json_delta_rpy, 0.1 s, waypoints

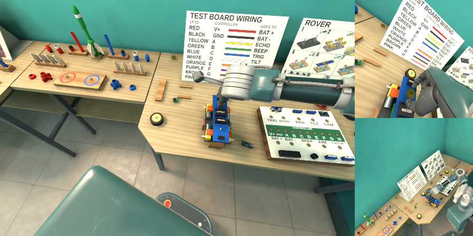R 509 57 884, -1 -1 -100, 99 16 -1, 17, tips 14 24 124, 15 69 125, 7 45 64, -10 42 57, -22 42 51. Base. Head 28 58. Camera 114 31 1347, 46 25 -85, 48 -88 0

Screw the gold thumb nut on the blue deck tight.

{"arm": {"position": {"x": 1.2, "y": 0.2, "z": -0.2}, "rotation": {"roll": 0.3, "pitch": -0.1, "yaw": 32.8}, "grip": 0.19, "thumb": {"thumb_x": 0.1, "thumb_y": -0.4, "thumb_z": 0.0}, "index": {"index_x": 0.0, "index_y": 0.2, "index_z": 0.0}, "middle": {"middle_x": 0.0, "middle_y": -1.6, "middle_z": 8.2}, "ring": {"ring_x": 0.0, "ring_y": -1.0, "ring_z": 6.9}, "little": {"little_x": 0.9, "little_y": -2.9, "little_z": 5.9}}, "base": {"forward": 0.2, "left": 0.0, "turn_left": 0.0}}
